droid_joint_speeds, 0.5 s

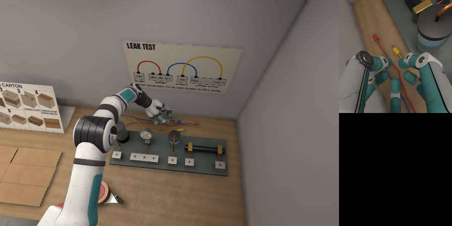R joints -15 64 66 -47 63 -70, 739 16 136, 12 -64 -76, -33 70 -64, 29, tips 0 -23 145, 21 -7 145, 13 18 145, -13 18 145, -21 -7 145. Torso joints 755. Base. Camera 235 -199 1069, 49 19 -85, 37 -93 0

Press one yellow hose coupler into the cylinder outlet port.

[0.07, 0.29, -0.22, -0.12, -0.05, 0.04, 0.79, 0.000, -0.001, 0.003, 0.004, -0.002, 0.004, 0.003, 0.002, 0.003, -0.001, 0.002, 0.003, -0.004, -0.002, 0.004, 0.000, 0.000, 0.000, 0.000]
